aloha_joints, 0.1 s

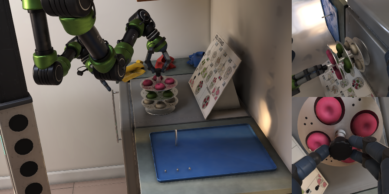R joints -44 30 81 -40 -102 -108, 537 120 1049, 0 1 -100, -76 65 1, 26, tips 0 -23 145, 12 20 146, -12 20 147. L joints 52 -9 107 34 -106 -136, 345 299 985, 18 -92 -35, 30 39 -87, 126, tips 0 75 145, 12 -74 147, -12 -74 147. Torso joints 747. Base. Camera -230 -1378 1704, 38 82 -42, 89 -45 -7
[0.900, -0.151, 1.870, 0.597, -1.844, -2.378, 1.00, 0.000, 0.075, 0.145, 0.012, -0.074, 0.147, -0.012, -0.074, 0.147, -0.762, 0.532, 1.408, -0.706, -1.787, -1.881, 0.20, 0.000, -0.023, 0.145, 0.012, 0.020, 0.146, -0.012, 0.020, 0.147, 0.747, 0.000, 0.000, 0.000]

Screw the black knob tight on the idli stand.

[0.900, -0.152, 1.871, 0.597, -1.844, -2.378, 1.00, 0.000, 0.075, 0.145, 0.012, -0.074, 0.147, -0.012, -0.074, 0.147, -0.764, 0.543, 1.389, -0.719, -1.813, -1.844, 0.09, 0.000, -0.018, 0.144, 0.012, 0.016, 0.145, -0.012, 0.015, 0.146, 0.747, 0.000, 0.000, 0.000]
